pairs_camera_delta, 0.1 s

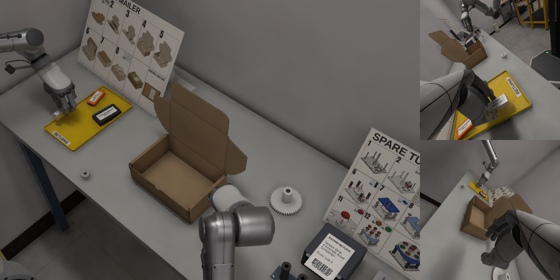R 39 183 1201, 10 43 90, -48 -77 43, 36, tips 14 25 134, 26 76 135, 7 77 135, -11 44 71. L -469 -103 1589, 2 65 76, -81 -43 40, 17, tips 15 -32 134, 25 -64 135, 6 -65 135, -11 -44 64. Base. Camera 1202, 0 -65 -76

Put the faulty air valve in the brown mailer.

R: position x=+0 y=+0 z=+0 thumb thumb_x=+0 thumb_y=+0 thumb_z=+0 index index_x=+0 index_y=+0 index_z=+0 middle middle_x=+0 middle_y=+0 middle_z=+0 ring ring_x=+0 ring_y=+0 ring_z=+0 | L: position x=+2 y=-6 z=-10 rotation rx=-0.1 ry=+0.1 rz=+0.0 grip=-15 thumb thumb_x=+0 thumb_y=-17 thumb_z=-5 index index_x=-1 index_y=+8 index_z=-2 middle middle_x=+0 middle_y=+8 middle_z=-3 ring ring_x=+0 ring_y=-1 ring_z=-3 | base forward=+0 left=+0 turn_left=+0.0
